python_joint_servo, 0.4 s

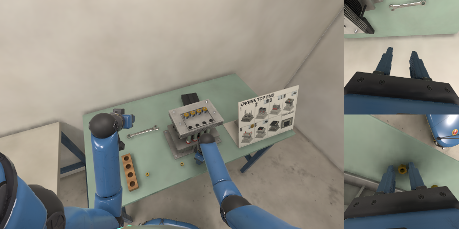R joints -17 17 63 0 -80 -49, 505 -85 16, 0 0 -100, -91 40 0, 32. L joints 8 -1 142 1 -99 0, 484 273 363, 66 9 -74, -14 99 -1, 40. Torso joints 845. Base. Camera 104 13 924, 61 10 -79, 17 -99 0
right.servo_j([-0.298, 0.289, 1.103, 0.001, -1.394, -0.857])
right.gripper.move(0.032)
left.servo_j([0.146, -0.018, 2.479, 0.010, -1.730, 0.001])
left.gripper.move(0.040)
torso.move(0.845)
base.move(0.000, 0.000, 0.000)

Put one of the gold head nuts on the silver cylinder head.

right.servo_j([-0.298, 0.285, 1.109, 0.001, -1.391, -0.857])
right.gripper.move(0.000)
